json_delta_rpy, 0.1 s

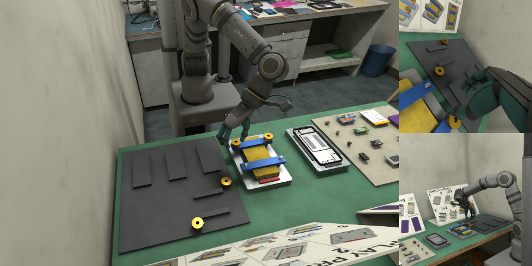R 483 17 889, 0 0 -100, 21 -98 0, 37, tips 13 15 105, 18 64 106, 3 64 105. Base. Camera 921 -167 1337, -74 14 -66, 22 97 -4

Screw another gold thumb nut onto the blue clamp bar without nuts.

{"arm": {"position": {"x": 12.2, "y": -6.9, "z": -0.1}, "rotation": {"roll": 0.2, "pitch": 0.1, "yaw": -4.3}, "grip": 0.47, "middle": {"middle_x": 0.0, "middle_y": 1.0, "middle_z": 0.0}}}
